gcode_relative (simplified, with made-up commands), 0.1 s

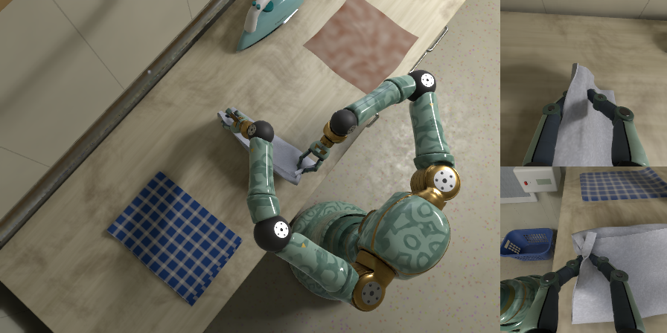R 350 11 85, 3 84 -53, 100 -2 3, 0, tips 0 -2 96, 0 9 99. L 614 31 86, 74 -1 -67, -2 -100 0, 0, tips 0 8 96, 0 -4 98. Camera 324 270 1110, 14 -17 -98, -77 -63 0

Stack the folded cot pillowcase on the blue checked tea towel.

T1 G91 G1 X0.4 Y3.8 Z5.2 A0.2 B-0.2 C0.0 S0.0
T2 G91 G1 X0.2 Y4.0 Z5.1 A0.0 B-0.3 C0.0 S0.0
